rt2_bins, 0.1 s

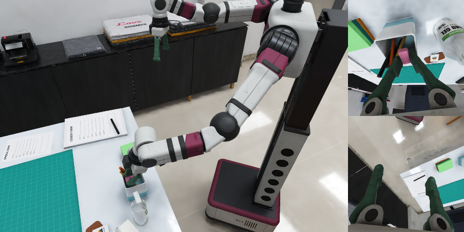R 526 58 364, -1 0 -100, 0 100 0, 100. L 462 548 119, 33 11 -94, -65 74 -14, 19. Camera 144 967 843, 25 -71 -65, -94 -33 0

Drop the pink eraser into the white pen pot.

0 128 128 128 128 128 128 0 128 128 128 128 128 128 169
